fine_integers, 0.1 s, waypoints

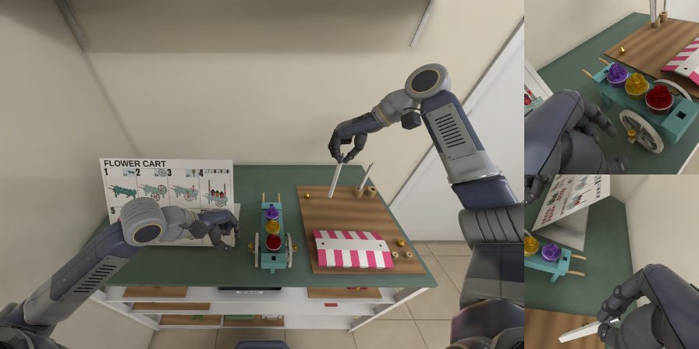R 552 -233 288, 0 0 -100, 39 92 0, 1, tips 15 35 124, 23 48 124, 7 55 125, -10 43 56, -22 42 51. L 374 81 137, -18 -36 -91, -90 43 0, 14, tips 15 -26 124, 15 -68 126, 7 -44 74, -10 -40 66, -22 -40 59. Base. Head 0 41. Camera 117 0 608, 75 0 -66, 0 -100 0
55190,-23298,28757,-6182,-30785,42,133,1492,3512,12375,2330,4809,12394,717,5480,12513,-993,4342,5595,-2197,4217,5110,37378,8097,13713,14748,-23471,3107,1427,1527,-2641,12423,1545,-6775,12566,651,-4362,7386,-984,-4004,6577,-2175,-3958,5934,0,0,0,-3,7214

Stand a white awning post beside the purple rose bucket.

54842,-19053,28912,-3600,-31170,-60,0,1443,4437,12098,2230,4810,12394,576,4740,12136,-1011,4278,5646,-2129,4126,5122,37432,8071,13705,14830,-23479,3087,1459,1541,-2630,12425,1534,-6757,12561,567,-4370,7407,-986,-4092,6568,-2166,-3958,5942,31,49,5,31,7255
